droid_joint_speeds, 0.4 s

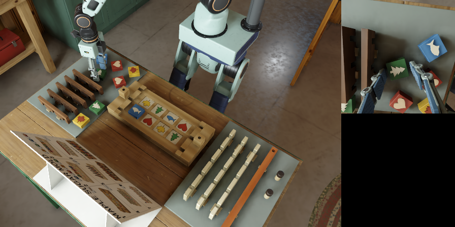R joints 27 38 -13 106 14 37 20, 414 -288 40, 0 0 -100, -93 -37 0, 60. Torso joints 405. Base. Camera 935 483 999, -46 -34 -82, -61 79 1

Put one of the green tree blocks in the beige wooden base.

[0.00, 0.00, 0.01, 0.00, 0.00, 0.00, -0.02, 0.73, 0.000, 0.000, 0.000, 0.000]
